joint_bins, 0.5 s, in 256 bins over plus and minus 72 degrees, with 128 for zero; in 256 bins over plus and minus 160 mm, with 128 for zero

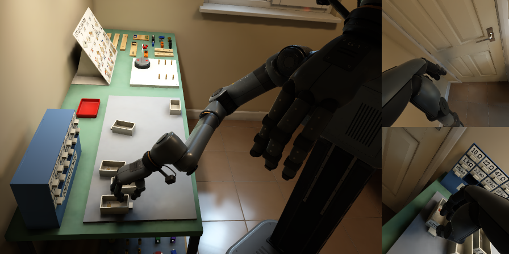R joints 14 41 -27 95 5 -69 65, 617 -346 64, 9 -5 -99, 86 -50 10, 20, tips 17 28 123, 25 66 125, 6 65 125, -13 41 66. L joints 106 52 -58 91 80 -98 61, 603 60 581, 0 0 -100, -100 0 0, 96, tips 17 13 122, 29 -106 123, 6 -107 125, -18 -107 121. Torso joints 702. Camera 923 182 812, -57 -55 -61, -75 65 11

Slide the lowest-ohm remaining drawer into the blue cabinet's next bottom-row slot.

127 127 127 126 126 130 129 40 128 130 128 128 125 128 128 124 128 128 128 128 128 128 128 128 128 128 128 255 128 128 128 128 128 128 128 128 128 128 128 128 128
